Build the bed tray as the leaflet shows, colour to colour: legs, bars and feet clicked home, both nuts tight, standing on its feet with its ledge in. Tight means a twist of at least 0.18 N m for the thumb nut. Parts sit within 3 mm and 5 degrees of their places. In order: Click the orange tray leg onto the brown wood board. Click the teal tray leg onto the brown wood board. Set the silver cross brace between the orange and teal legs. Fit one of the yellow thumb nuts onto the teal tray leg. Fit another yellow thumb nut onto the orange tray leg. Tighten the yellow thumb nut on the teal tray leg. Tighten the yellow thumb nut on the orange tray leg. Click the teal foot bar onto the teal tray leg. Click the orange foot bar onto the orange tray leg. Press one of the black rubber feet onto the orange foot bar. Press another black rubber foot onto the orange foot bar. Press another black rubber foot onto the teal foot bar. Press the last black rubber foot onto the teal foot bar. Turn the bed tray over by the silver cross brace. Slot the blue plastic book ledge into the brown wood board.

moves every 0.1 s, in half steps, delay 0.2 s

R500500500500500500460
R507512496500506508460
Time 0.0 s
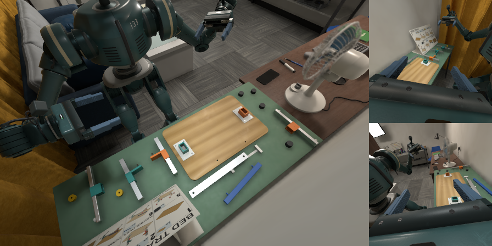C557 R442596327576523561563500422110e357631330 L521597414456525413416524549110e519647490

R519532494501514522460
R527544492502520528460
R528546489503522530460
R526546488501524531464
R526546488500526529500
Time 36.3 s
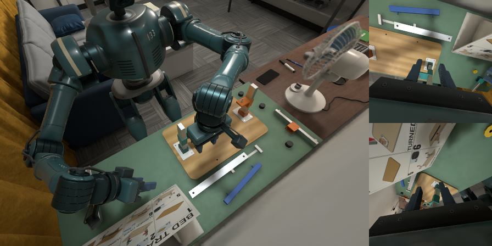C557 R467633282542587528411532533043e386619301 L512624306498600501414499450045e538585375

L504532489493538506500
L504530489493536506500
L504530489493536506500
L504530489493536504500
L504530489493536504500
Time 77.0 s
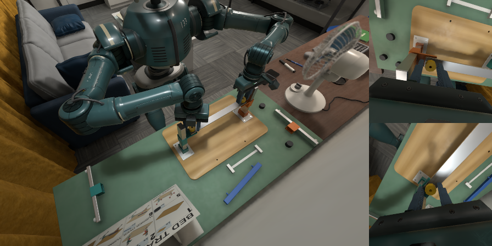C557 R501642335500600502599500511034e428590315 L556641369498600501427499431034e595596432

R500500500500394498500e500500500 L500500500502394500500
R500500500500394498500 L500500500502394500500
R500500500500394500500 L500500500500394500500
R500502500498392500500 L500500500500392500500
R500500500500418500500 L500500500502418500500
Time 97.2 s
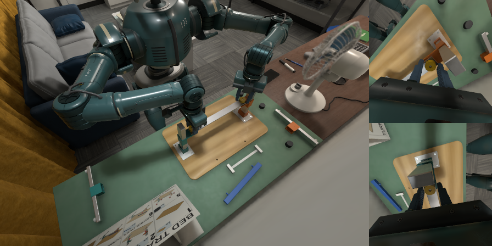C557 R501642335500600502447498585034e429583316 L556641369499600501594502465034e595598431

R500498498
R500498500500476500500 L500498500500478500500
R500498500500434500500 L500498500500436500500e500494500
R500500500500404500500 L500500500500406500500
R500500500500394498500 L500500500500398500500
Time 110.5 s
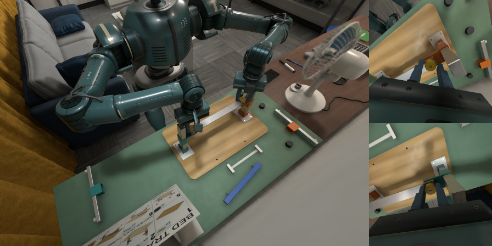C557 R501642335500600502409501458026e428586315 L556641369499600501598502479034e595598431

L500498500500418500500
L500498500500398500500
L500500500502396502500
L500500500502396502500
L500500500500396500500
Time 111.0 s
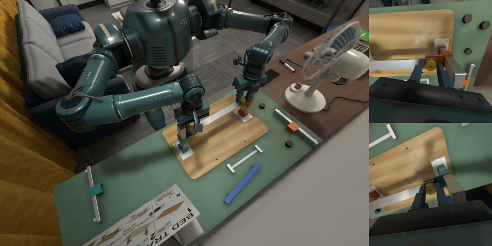C557 R501642335500600502409501458026e428586315 L556641369498600501588501547034e595597432

L500500500500396500500e500494502
L500500500502396500500
L500500500502396500500
L500500500500396500500
L500500500500396500500
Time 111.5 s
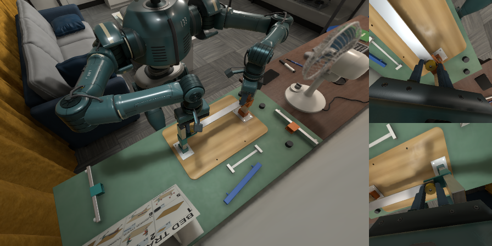C557 R501642335500600502409501458026e428586315 L556641369498600501510499599034e595597432

L500500500502396500500
L500500500502398500500e500496498
L500500500500396500500
L500500500500396500500
L500500500502404500500
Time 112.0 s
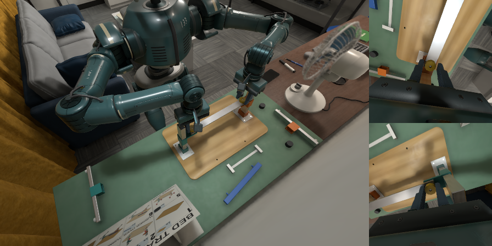C557 R501642335500600502409501458026e428587315 L556641369498600501423498563034e595596432

L500500500502440500500
L500500500500480500500
hold
L500500500500500500466
hold
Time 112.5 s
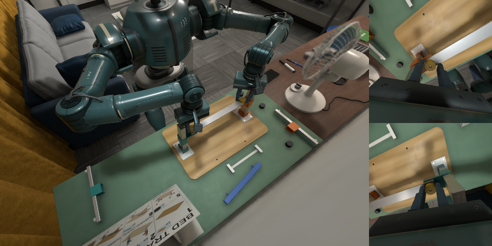C557 R501642335500600502409501458026e428586315 L556641369498600501402498522034e595597432

hold
hold
L500500500500508500500
L500500500500544500500
L500500500498584500500e500492500
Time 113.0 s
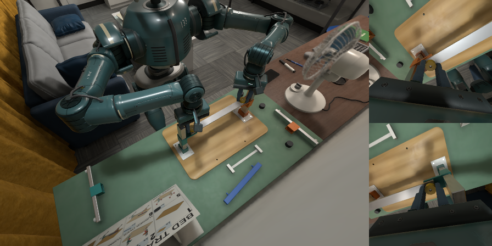C557 R501642335500600502409501458026e428586315 L556641369498600501403498524026e595597432

Re498494500 L500500500498602500500
L500500500498596500500
L500500500500564500500
hold
hold
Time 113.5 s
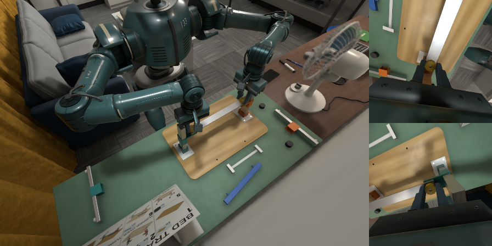C557 R501642335500600502409501458026e428586315 L556641369498600501445499583026e595596432

hold
L498500500500534500500
L498500500500566500500
L498500500500576502500
L500500500500570502500
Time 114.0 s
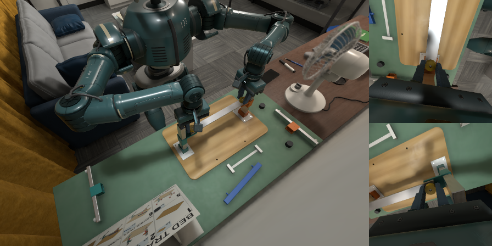C557 R501642335500600502409501458026e428586315 L556641369499600501468499595026e595596432

L500500500500544500500
hold
hold
L500500500
hold
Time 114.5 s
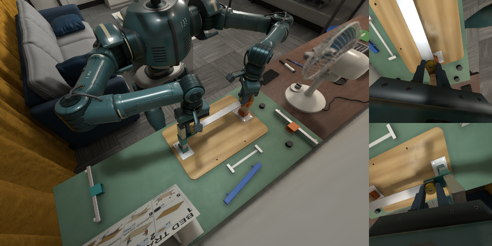C557 R501642335500600502409501458026e428586315 L556641369498600501500499600025e595596432

hold
L500500500500544500500
L500500500498578500500
L500500500498558500500
L500500500500522500500
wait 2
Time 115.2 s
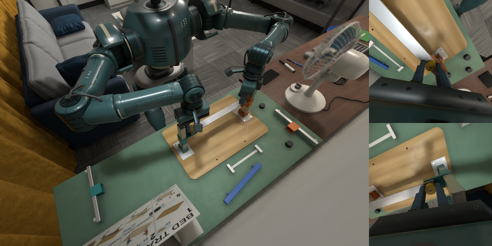C557 R501642335500600502409501458026e428586315 L556641369498600501537500593025e595597432

L500500500500542500500
L500500500500582500500
L500500500500596500500
L500500500498590500500
L500500500498560500500
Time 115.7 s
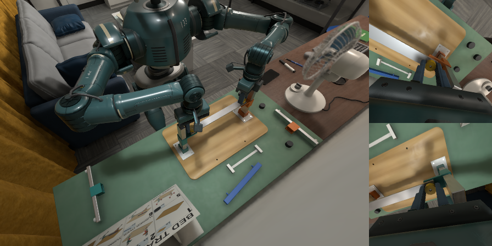C557 R501642335500600502409501458026e428586315 L556641369498600501576500566026e595597431

L500500500500522500500
hold
hold
L500500500500534500500
L500500500500566500500
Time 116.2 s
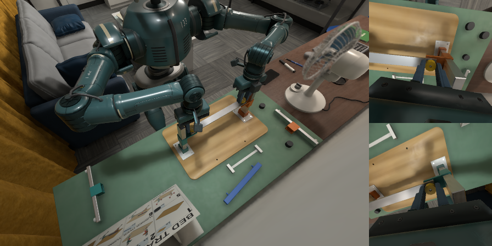C557 R501642335500600502409501458026e428586315 L556641369498600501590501544026e595597432

L500500500498578500500e500496502
L500500500498572500500
L500500500500550500500
hold
hold
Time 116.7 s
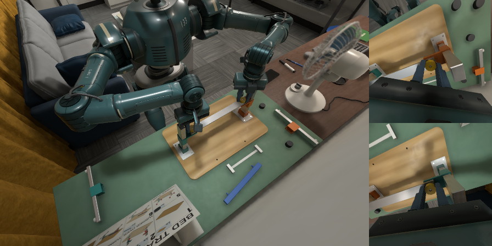C557 R501642335500600502409501458026e428585315 L556641369498600501599502487026e595597432

hold
L500500500500502500515
L500500500500502500508
hold
hold
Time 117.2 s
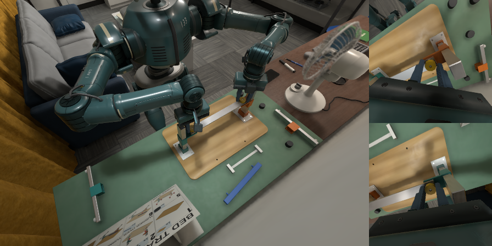C557 R501642335500600502409501458026e428585315 L556641369498600501599502485034e595597432

L500500500500476500500
L500500500500434500500
L500500500500406500500
L500500500500398500500
L500500500502396500500
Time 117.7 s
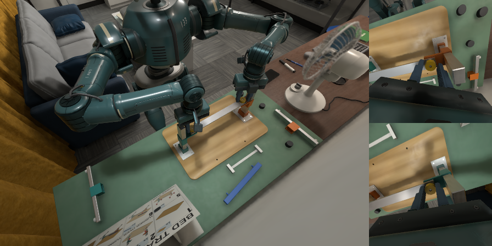C557 R501642335500600502409501458026e428585315 L556641369498600501596502527034e595597432

L500500500502396500500e500494498
L498500500500396500500
L500500500500396500500
L500500500500396500500
L500500500502396500500
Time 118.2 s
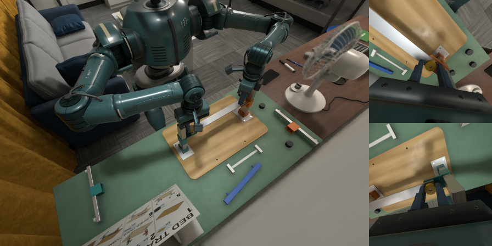C557 R501642335500600502409501458026e428585315 L556641369498600501532500595034e595597432

L500500500502396500500e500494498
L500500500500396500500
L500498500500396500500
L500500500500396500500
L500500500500398500500
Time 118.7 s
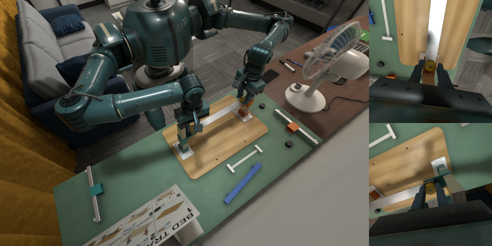C557 R501642335500600502409501458026e428585315 L556641369498600501438498578034e595596432

L500500500500396500500
L500500500502420500500e500492498
L500500500502462500500
L500500500500490500500
hold
